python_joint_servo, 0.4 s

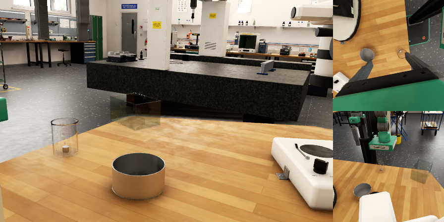R joints 89 18 8 64 5 90 -94, 66 -519 330, 0 0 -100, 0 100 0, 110. Torso joints 530. Camera -397 -1033 340, 85 45 -26, 48 -88 4
arm.servo_j([1.547, 0.307, 0.144, 1.112, 0.087, 1.578, -1.634])
arm.gripper.move(0.110)
torso.move(0.530)

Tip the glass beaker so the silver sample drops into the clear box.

arm.servo_j([1.559, 0.303, 0.168, 1.124, -0.068, 1.500, -1.439])
